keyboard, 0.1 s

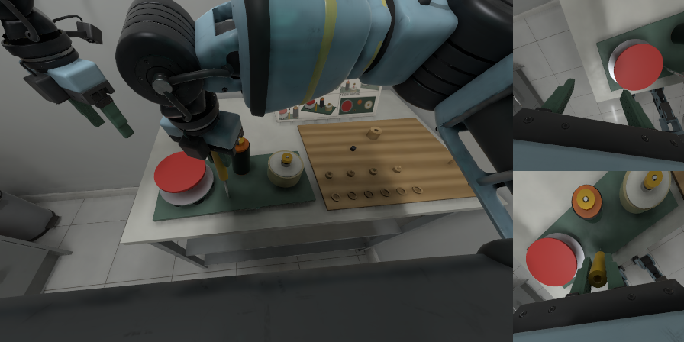R -76 274 228, 6 98 19, 95 0 -30, 21. L -303 234 285, 0 100 0, 92 0 -40, 76. Base. Head -5 54. Camera 457, 0 81 58, 100 0 0

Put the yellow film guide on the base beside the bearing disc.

R> a1 f2 x7
